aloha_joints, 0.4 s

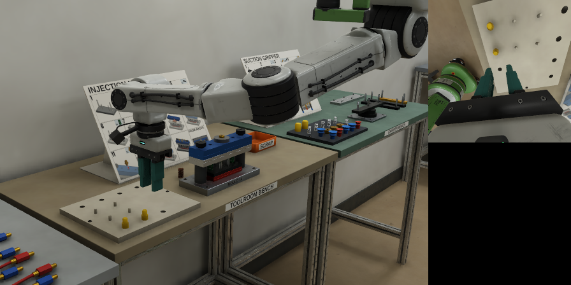R joints -65 74 92 76 -75 -84 97, 828 212 97, 0 0 -100, 95 -31 0, 30. Torso joints 529. Base. Camera 229 1244 570, 37 -88 -30, -92 -40 2
[-1.138, 1.285, 1.603, 1.323, -1.304, -1.470, 1.685, 0.32, 0.529, 0.000, 0.000, 0.000]

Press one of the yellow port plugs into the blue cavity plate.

[-1.135, 1.233, 1.611, 1.205, -1.267, -1.412, 1.787, 0.32, 0.529, 0.000, 0.000, 0.000]
